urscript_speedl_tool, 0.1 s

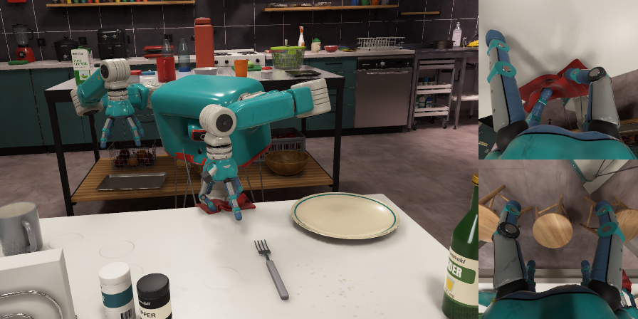R -375 324 1243, 0 100 0, 78 0 -62, 126, tips 0 -73 123, 72 0 123, 0 72 123, -72 0 123. L -54 415 918, 1 100 0, -89 0 -46, 34, tips 0 24 121, 88 0 115, 0 -24 121, -89 0 114. Camera 426, -1 31 95, 100 3 0

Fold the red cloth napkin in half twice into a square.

speedl(in_tool([0.000, 0.000, 0.000, 0.00, 0.00, 0.00]), a=5) # right
rq_move(0) # right
set_thumb([0.000, 0.000, 0.000]) # right
set_index([0.000, 0.000, 0.000]) # right
set_middle([0.000, 0.000, 0.000]) # right
set_ring([0.000, 0.000, 0.000]) # right
speedl(in_tool([-0.010, 0.004, 0.004, -0.02, -0.02, 0.19]), a=5) # left
rq_move(177) # left
set_thumb([0.000, 0.010, 0.009]) # left
set_index([0.015, 0.000, -0.013]) # left
set_middle([0.000, 0.000, 0.000]) # left
set_ring([0.000, 0.000, 0.000]) # left
